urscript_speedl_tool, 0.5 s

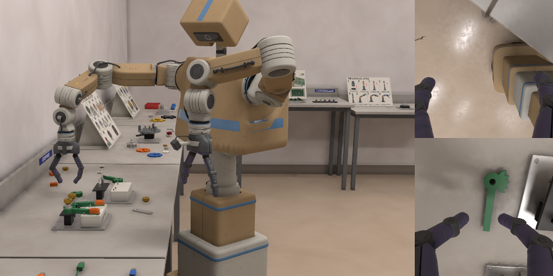R -503 525 1841, 0 100 0, 100 0 6, 38, tips 0 -28 145, 0 27 148. L -19 410 1389, 0 100 0, -59 0 81, 126, tips 0 75 146, 0 -74 147. Base. Camera 602, 0 20 98, 100 -1 0

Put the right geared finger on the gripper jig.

speedl(in_tool([-0.022, 0.019, 0.039, 0.00, 0.00, 0.08]), a=5) # right
rq_move(194) # right
set_thumb([0.000, 0.007, 0.000]) # right
set_index([0.000, -0.005, -0.002]) # right
speedl(in_tool([0.000, -0.001, 0.000, 0.00, 0.00, 0.00]), a=5) # left
rq_move(0) # left
set_thumb([0.000, 0.000, 0.000]) # left
set_index([0.000, 0.000, 0.000]) # left
set_base([0.000, 0.000, 0.000])
